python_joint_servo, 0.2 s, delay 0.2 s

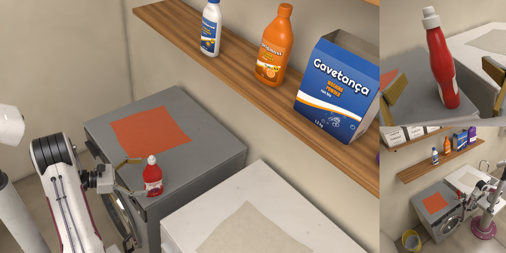R joints -80 42 118 105 -85 -19, 351 332 121, 91 -38 -17, -38 -92 0, 144. Camera 10 -355 1117, 45 56 -69, 80 -60 4
arm.servo_j([-1.392, 0.740, 2.058, 1.827, -1.485, -0.334])
arm.gripper.move(0.144)

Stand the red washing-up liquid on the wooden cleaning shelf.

arm.servo_j([-1.328, 0.757, 2.061, 1.769, -1.471, -0.318])
arm.gripper.move(0.100)
